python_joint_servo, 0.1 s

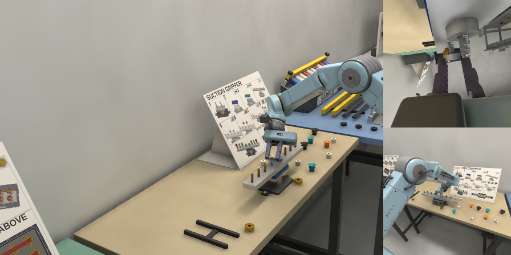R joints 11 50 -2 75 13 104 13, 631 13 117, -19 75 -63, -97 -25 -1, 21. Torso joints 498. Base. Camera 28 1241 715, 56 -76 -34, -81 -58 -5
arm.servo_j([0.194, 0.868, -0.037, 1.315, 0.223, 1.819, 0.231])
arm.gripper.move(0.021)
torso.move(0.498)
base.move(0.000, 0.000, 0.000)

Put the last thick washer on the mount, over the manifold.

arm.servo_j([0.196, 0.875, -0.038, 1.318, 0.227, 1.811, 0.226])
arm.gripper.move(0.000)
